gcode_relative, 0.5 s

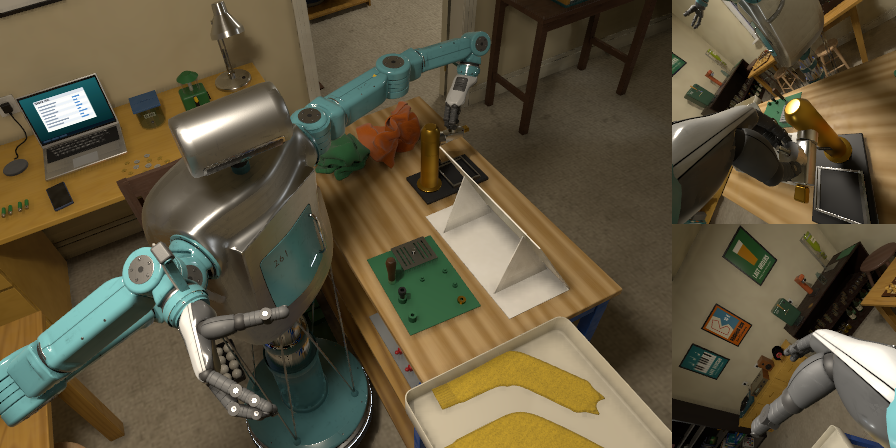R 408 -357 641, 93 37 0, 35 -89 -29, 96, tips 15 -12 123, 21 106 124, 4 106 125. L 245 674 238, 0 -1 -100, -7 100 -1, 25, tips 16 -27 124, 23 -69 125, 6 -66 125. Base. Camera 695 -556 1223, -42 54 -73, 85 51 -11

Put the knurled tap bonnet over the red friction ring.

T2 G91 G1 X-0.2 Y0.3 Z-0.6 A-0.1 B0.0 C8.6 S30.7
T2 M100 (thumb) -0.7 28.9 9.0
T2 M100 (index) 2.1 -19.3 4.6
T2 M100 (middle) -0.1 -12.4 3.6
